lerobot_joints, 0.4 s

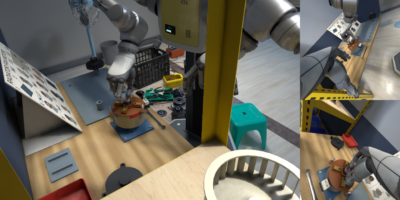R joints 114 24 -97 95 -109 59 -95, 559 144 114, 6 -2 -100, 94 34 5, 4, tips 17 36 122, 19 66 123, 7 48 70, -11 46 61. L joints 118 115 -123 115 -54 53 134, 438 390 187, -1 0 -100, -61 79 0, 104, tips 9 10 133, 26 -112 134, 7 -112 135, -11 -43 71. Torso joints 660. Base. Camera 930 704 553, -53 -63 -56, -72 69 -8
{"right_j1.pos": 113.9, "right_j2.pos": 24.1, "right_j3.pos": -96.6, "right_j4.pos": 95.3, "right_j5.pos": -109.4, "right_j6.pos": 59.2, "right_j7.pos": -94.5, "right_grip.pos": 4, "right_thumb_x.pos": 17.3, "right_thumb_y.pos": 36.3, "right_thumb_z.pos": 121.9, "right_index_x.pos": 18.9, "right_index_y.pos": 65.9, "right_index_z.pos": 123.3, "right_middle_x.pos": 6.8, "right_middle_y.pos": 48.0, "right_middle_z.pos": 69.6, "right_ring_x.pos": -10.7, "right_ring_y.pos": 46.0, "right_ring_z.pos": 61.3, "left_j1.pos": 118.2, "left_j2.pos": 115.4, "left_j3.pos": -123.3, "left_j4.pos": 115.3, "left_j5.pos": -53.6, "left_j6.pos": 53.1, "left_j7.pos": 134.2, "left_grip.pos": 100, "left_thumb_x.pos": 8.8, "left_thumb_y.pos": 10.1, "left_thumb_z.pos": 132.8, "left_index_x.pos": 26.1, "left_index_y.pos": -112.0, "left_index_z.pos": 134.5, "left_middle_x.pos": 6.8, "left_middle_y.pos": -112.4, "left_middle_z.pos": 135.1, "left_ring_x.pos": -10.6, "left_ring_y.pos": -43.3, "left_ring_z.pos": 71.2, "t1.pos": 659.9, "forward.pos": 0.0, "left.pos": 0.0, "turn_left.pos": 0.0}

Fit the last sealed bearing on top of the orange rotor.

{"right_j1.pos": 113.6, "right_j2.pos": 23.8, "right_j3.pos": -96.8, "right_j4.pos": 95.2, "right_j5.pos": -109.8, "right_j6.pos": 59.1, "right_j7.pos": -94.3, "right_grip.pos": 0, "right_thumb_x.pos": 17.4, "right_thumb_y.pos": 40.3, "right_thumb_z.pos": 120.6, "right_index_x.pos": 19.4, "right_index_y.pos": 63.2, "right_index_z.pos": 121.8, "right_middle_x.pos": 6.8, "right_middle_y.pos": 48.1, "right_middle_z.pos": 69.6, "right_ring_x.pos": -10.7, "right_ring_y.pos": 46.1, "right_ring_z.pos": 61.3, "left_j1.pos": 118.2, "left_j2.pos": 115.4, "left_j3.pos": -123.3, "left_j4.pos": 115.2, "left_j5.pos": -53.6, "left_j6.pos": 53.1, "left_j7.pos": 134.2, "left_grip.pos": 99, "left_thumb_x.pos": 8.4, "left_thumb_y.pos": 10.3, "left_thumb_z.pos": 133.4, "left_index_x.pos": 26.1, "left_index_y.pos": -112.1, "left_index_z.pos": 134.5, "left_middle_x.pos": 7.2, "left_middle_y.pos": -113.2, "left_middle_z.pos": 135.5, "left_ring_x.pos": -10.6, "left_ring_y.pos": -43.3, "left_ring_z.pos": 71.3, "t1.pos": 659.9, "forward.pos": 0.0, "left.pos": 0.1, "turn_left.pos": 0.0}
